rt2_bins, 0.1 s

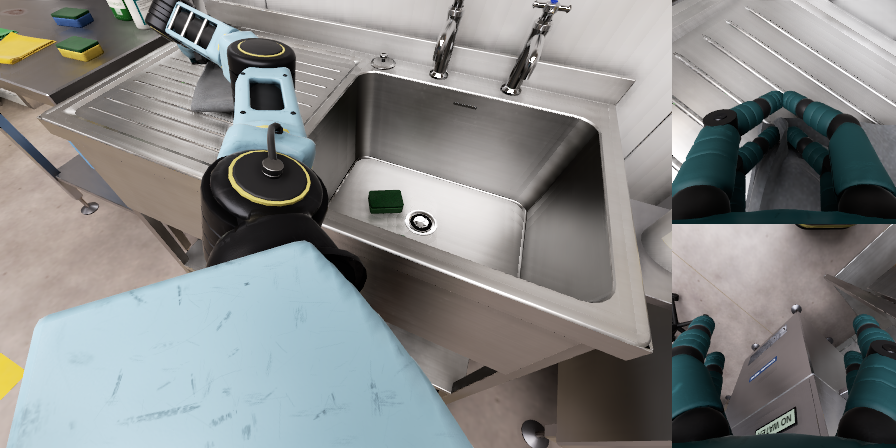R 418 -242 1033, 0 0 -100, 0 100 0, 112, tips 19 -66 131, 19 66 131, -19 66 131, -19 -66 131. L 53 953 941, 22 75 -62, 98 -17 14, 0, tips 19 5 131, 19 -7 132, -19 -10 132, -19 9 132. Camera 77 71 1301, 20 56 -80, 94 -34 0

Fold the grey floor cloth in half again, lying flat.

0 128 128 128 128 128 128 0 128 128 128 128 128 128 128 128 128 128 128 128 128 128 128 128 128 128 210 128 130 128 128 127 128 128 126 128 128 131 128
